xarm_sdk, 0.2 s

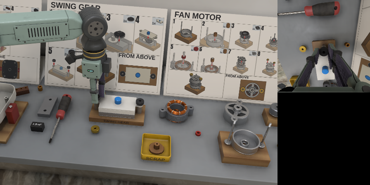R 684 -332 79, 0 0 -100, 97 -25 0, 24. Camera -65 -363 686, 78 -11 -62, -10 -99 5
arm.set_servo_cartesian([684.1, -331.7, 78.8, 180.0, 0.0, 75.4])
arm.set_gripper_position(170)

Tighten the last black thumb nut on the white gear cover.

arm.set_servo_cartesian([684.6, -330.9, 77.8, 180.0, 0.0, 50.4])
arm.set_gripper_position(104)
